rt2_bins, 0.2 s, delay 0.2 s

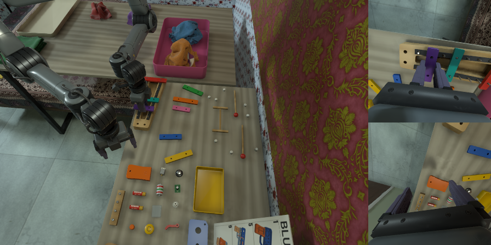R 533 31 945, 0 0 -100, 0 100 0, 94. L 327 174 869, -1 0 -100, -85 53 1, 24. Base. Camera 929 107 1618, -50 22 -84, 41 91 0

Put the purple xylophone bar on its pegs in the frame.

0 128 128 128 128 128 128 0 127 128 127 128 128 128 255 128 128 128
